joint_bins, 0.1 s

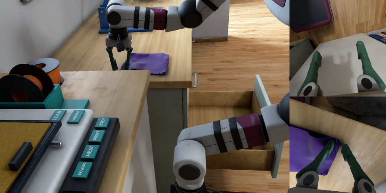R joints 38 11 63 12 -95 95, 540 -277 780, 8 0 -100, 100 2 8, 23. L joints -6 -10 79 -11 -73 0, 284 212 592, 0 0 -100, 0 100 0, 100. Torso joints 742. Camera 276 648 1239, 17 -83 -53, -99 -14 -9

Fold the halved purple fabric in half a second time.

126 129 133 131 130 128 60 128 128 128 128 128 128 255 128
